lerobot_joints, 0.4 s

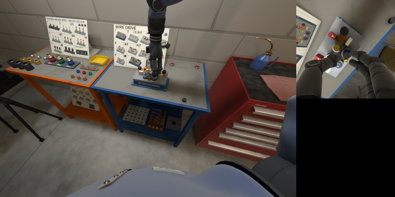R joints 131 24 -127 114 -59 27 -17, 692 -87 125, 0 0 -100, -98 -21 0, 22, tips 0 -23 176, 15 22 178, -15 22 178. Torso joints 605. Base. Camera 133 -10 535, 63 -4 -77, -7 -100 0
{"j1.pos": 130.7, "j2.pos": 23.6, "j3.pos": -126.7, "j4.pos": 113.7, "j5.pos": -58.8, "j6.pos": 26.6, "j7.pos": -16.8, "grip.pos": 15, "thumb_x.pos": 0.0, "thumb_y.pos": -23.1, "thumb_z.pos": 176.3, "index_x.pos": 15.2, "index_y.pos": 21.7, "index_z.pos": 178.2, "middle_x.pos": -15.2, "middle_y.pos": 21.6, "middle_z.pos": 177.7, "t1.pos": 604.6, "forward.pos": 0.0, "left.pos": 0.0, "turn_left.pos": 0.0}

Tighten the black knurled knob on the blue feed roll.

{"j1.pos": 133.7, "j2.pos": 21.5, "j3.pos": -130.9, "j4.pos": 114.6, "j5.pos": -53.8, "j6.pos": 27.4, "j7.pos": -61.1, "grip.pos": 15, "thumb_x.pos": 0.0, "thumb_y.pos": -23.2, "thumb_z.pos": 176.3, "index_x.pos": 15.2, "index_y.pos": 22.0, "index_z.pos": 178.3, "middle_x.pos": -15.2, "middle_y.pos": 21.7, "middle_z.pos": 177.6, "t1.pos": 605.4, "forward.pos": 0.0, "left.pos": -0.1, "turn_left.pos": 0.0}
